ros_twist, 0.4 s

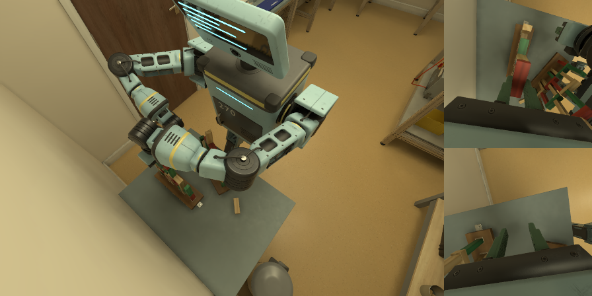R 294 -235 111, 0 -25 -97, -100 -2 0, 44. L 436 -89 300, 0 0 -100, -100 -2 0, 24. Base. Camera 534 324 1009, -36 -34 -87, -65 76 -3

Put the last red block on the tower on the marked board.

right_twist: {linear: {x: 0.000, y: 0.000, z: 0.000}, angular: {x: 0.00, y: 0.00, z: 0.00}}
right_gripper: {position: 0.044}
left_twist: {linear: {x: -0.001, y: -0.001, z: -0.026}, angular: {x: 0.00, y: 0.00, z: 0.00}}
left_gripper: {position: 0.015}
cmd_vel: {linear: {x: 0.000, y: 0.000}, angular: {z: 0.000}}
